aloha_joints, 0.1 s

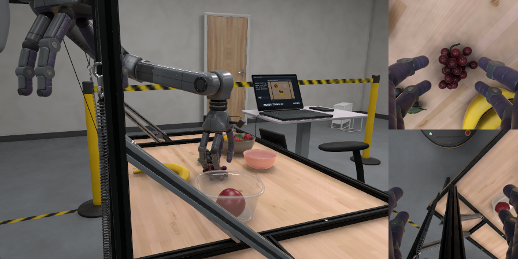R joints 56 25 -64 127 70 -115 0, 451 31 348, 0 0 -100, 0 100 0, 151, tips 22 -87 176, 22 87 176, -22 87 176, -22 -87 176. L joints -3 54 -10 96 53 -82 96, 514 531 59, -1 0 -100, -8 -100 0, 75, tips 22 47 176, 22 -47 176, -22 -46 176, -22 47 176. Torso joints 754. Camera 858 -335 374, -44 87 -22, 90 44 -1
[-0.058, 0.948, -0.177, 1.672, 0.920, -1.438, 1.674, 0.50, 0.022, 0.047, 0.176, 0.022, -0.047, 0.176, -0.022, -0.046, 0.176, -0.022, 0.047, 0.176, 0.985, 0.440, -1.112, 2.214, 1.226, -2.012, 0.002, 1.00, 0.022, -0.087, 0.176, 0.022, 0.087, 0.176, -0.022, 0.087, 0.176, -0.022, -0.087, 0.176, 0.754]

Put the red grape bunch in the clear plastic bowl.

[-0.048, 0.929, -0.199, 1.644, 0.900, -1.413, 1.667, 0.50, 0.022, 0.047, 0.176, 0.022, -0.047, 0.176, -0.022, -0.048, 0.176, -0.022, 0.047, 0.176, 0.985, 0.440, -1.112, 2.215, 1.227, -2.012, 0.002, 1.00, 0.022, -0.087, 0.176, 0.022, 0.087, 0.176, -0.022, 0.087, 0.176, -0.022, -0.087, 0.176, 0.754]
